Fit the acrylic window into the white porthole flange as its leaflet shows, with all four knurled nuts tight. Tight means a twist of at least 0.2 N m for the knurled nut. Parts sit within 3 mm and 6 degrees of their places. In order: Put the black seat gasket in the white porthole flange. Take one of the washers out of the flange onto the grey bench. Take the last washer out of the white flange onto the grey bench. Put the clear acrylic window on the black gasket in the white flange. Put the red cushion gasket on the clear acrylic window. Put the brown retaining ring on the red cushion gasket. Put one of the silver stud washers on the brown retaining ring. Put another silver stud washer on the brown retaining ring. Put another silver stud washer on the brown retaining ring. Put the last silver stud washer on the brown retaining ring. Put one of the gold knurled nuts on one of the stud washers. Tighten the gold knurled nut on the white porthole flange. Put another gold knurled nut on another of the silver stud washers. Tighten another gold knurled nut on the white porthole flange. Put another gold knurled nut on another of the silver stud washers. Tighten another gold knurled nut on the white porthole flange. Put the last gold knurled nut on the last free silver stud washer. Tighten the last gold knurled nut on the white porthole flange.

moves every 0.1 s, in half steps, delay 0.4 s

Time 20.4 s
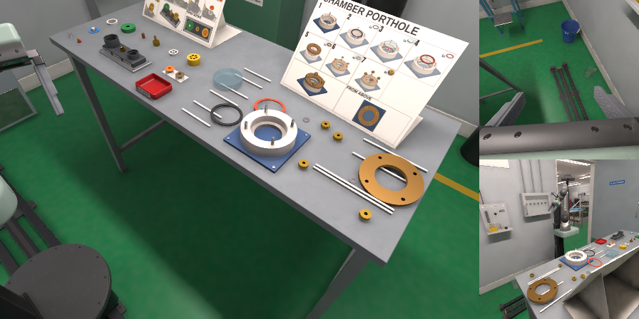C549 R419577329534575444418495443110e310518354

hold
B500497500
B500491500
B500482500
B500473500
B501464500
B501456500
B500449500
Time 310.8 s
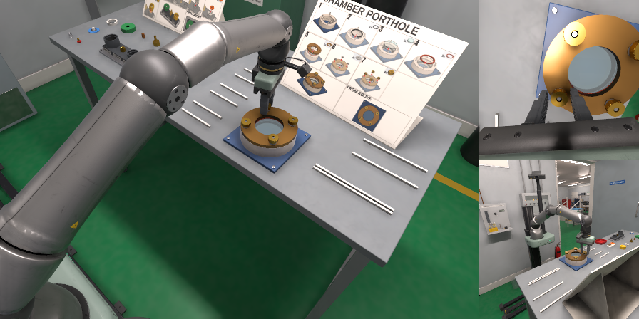C549 R519641419500600500479500402034e467569346

hold
R500500500
hold
R500500500500502500478
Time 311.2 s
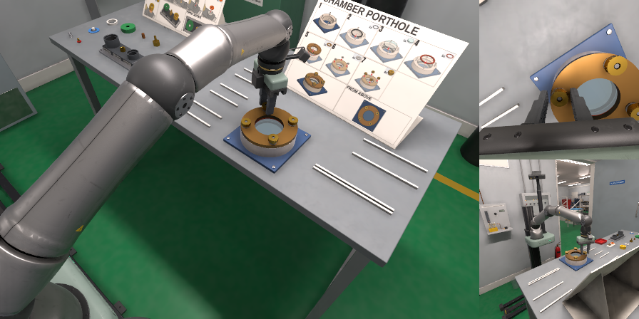C549 R519641419500600500544500410034e469570344

R500500500500514500500
R500500500500530500500
R500500500500560500500
R500502500500588500500
R500502500500600500500
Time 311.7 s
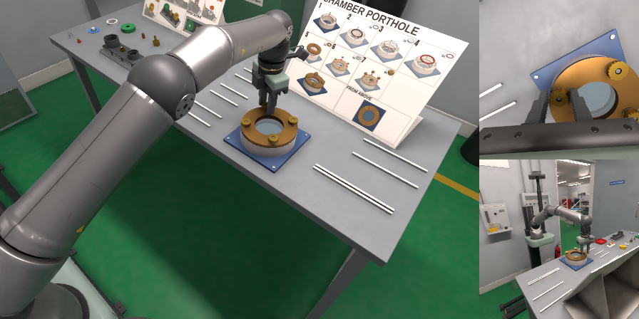C549 R519641419500600500543500410025e469570344

R500502500500602500500
R500502500500602500500
R500502500500602500500
R500502500500602500500
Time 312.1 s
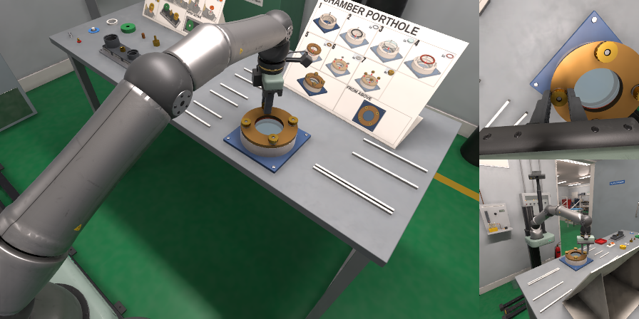C549 R519641419500600500492500400025e467569345

R500502500500602500500
R500502500500602500500
R500502500500602500500
R500502500500600500500
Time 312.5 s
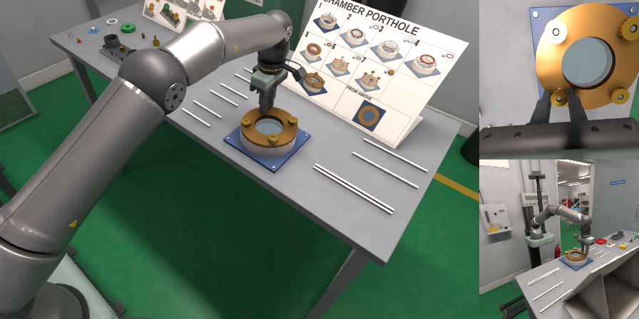C549 R519641418500600500424500435025e465569347

R500502500500600500500
R500502500500602500500
R500502500500602500500
R500502500500602500500
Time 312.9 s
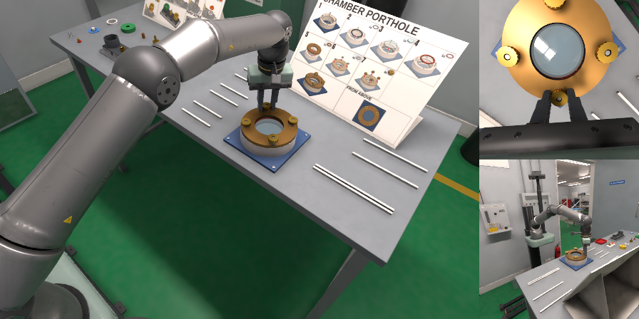C549 R519641418500600500400500507025e462569349

R500502500500602500500
R500502500500602500500
R500502500500596500500
R500502500500574500500
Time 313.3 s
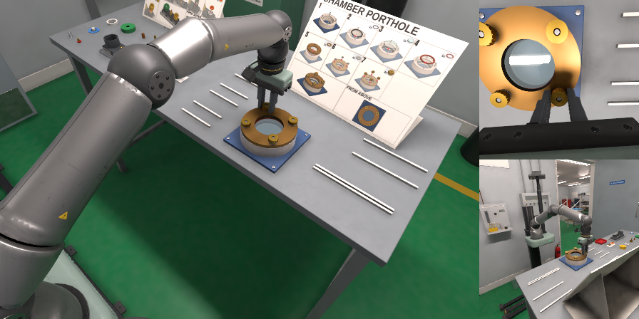C549 R519641418500600500433500575025e460570351

R500502500502546500500
R500502500502534500500
R500502500500534500500
R500502500500534500500
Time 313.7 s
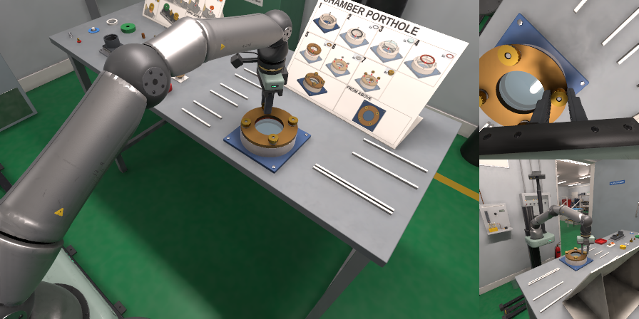C549 R519641419500600500506500600025e458571353

R500502500500532500500
R500502500500532500500
R500500500500534500500e493504507
R500500500500534500500
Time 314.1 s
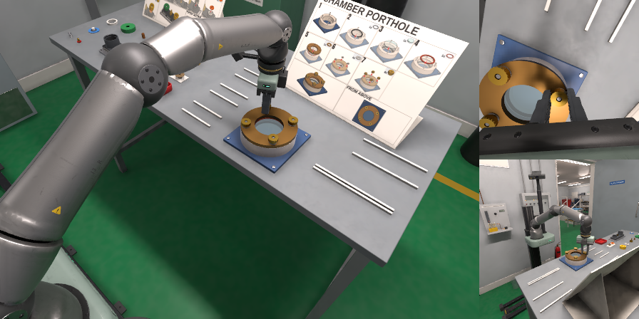C549 R519641419500600500528500596025e457571353

R500500500500534500500
R500500500500534500500
R500500500500534500500
R500500500500534500500
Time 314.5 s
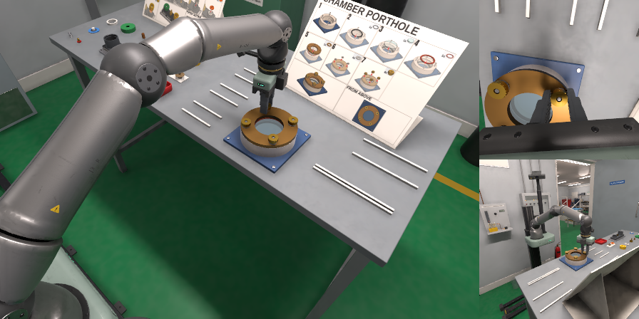C549 R519641419500600500551500586024e456571354

R500500500500534500500
R500500500500534500500
R502500500500534500500
R502500500500534500500
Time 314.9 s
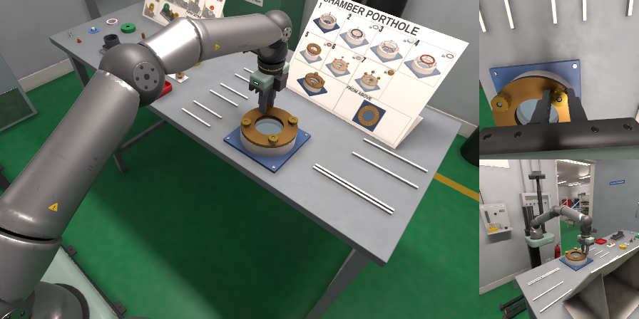C549 R519641419500600500570500571025e455572355

R500500500500532500500
R500500500500520500500
hold
hold
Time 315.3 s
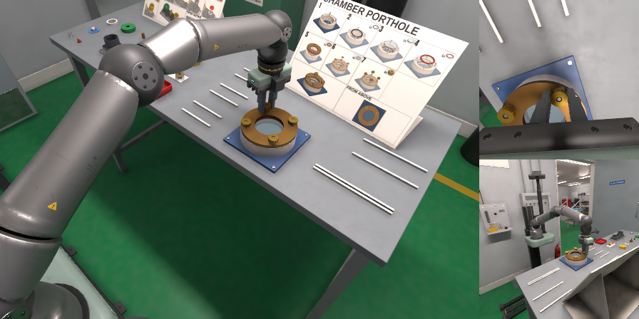C549 R519641419500600500586500551025e455573356

R500500500500512500500
R500500500500522500500
R500500500500526500500
R500500500500528500500
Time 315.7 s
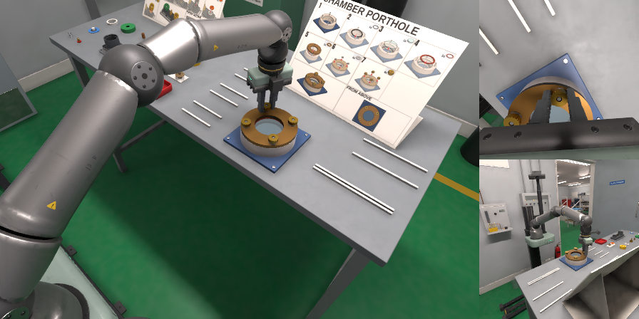C549 R519641419500600500591500540024e455573356

R500500500500528500500
R500500500500526500500
R500500500500518500500
hold
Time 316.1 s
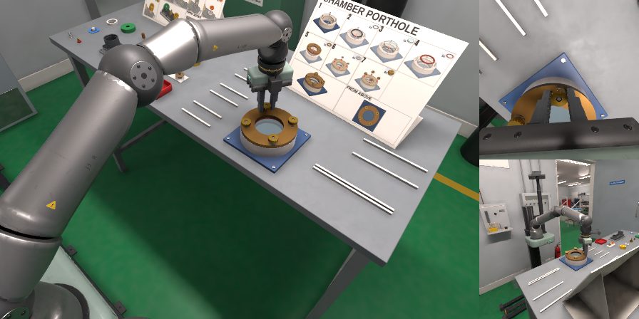C549 R519641419500600500596500527025e455573356

hold
R500500500500502500515
R500500500500500500509
hold
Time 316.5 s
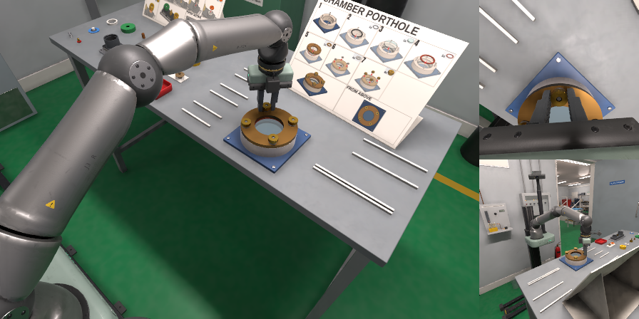C549 R519641419500600500599500512025e454573356

hold
R500498500
R500480500
R500458498
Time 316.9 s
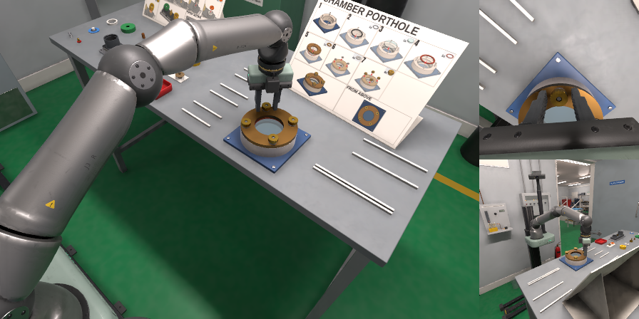C549 R519641419500600500599500512034e454573356

R494436491
R485424482500500500540
R475424470500500500540
R471428458500500500540
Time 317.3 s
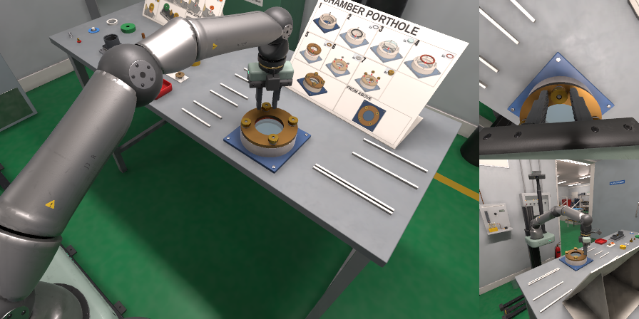C549 R519635418500600500599500512034e454572356

R468432457500500500536e453434473
R469438459
R474452468
R484466476
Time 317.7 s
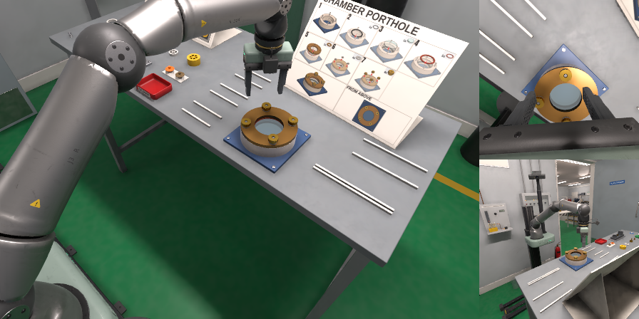C549 R513618411500600500599500512106e448559351

R492484489
hold
hold
hold
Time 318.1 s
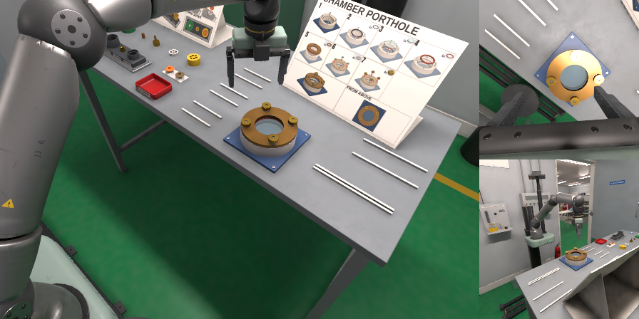C549 R509609405500600500599500512110e440548345

hold
hold
hold
hold
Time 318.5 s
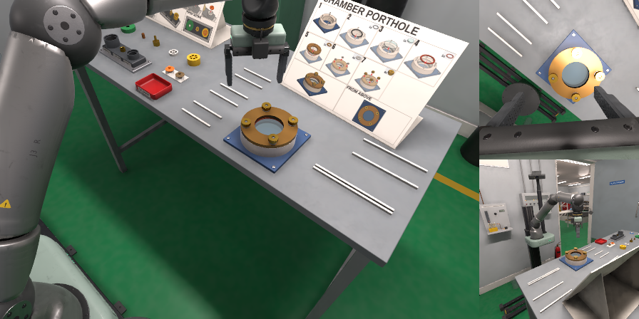C549 R508609405500600500599500512110e440548345

hold
hold
hold
hold
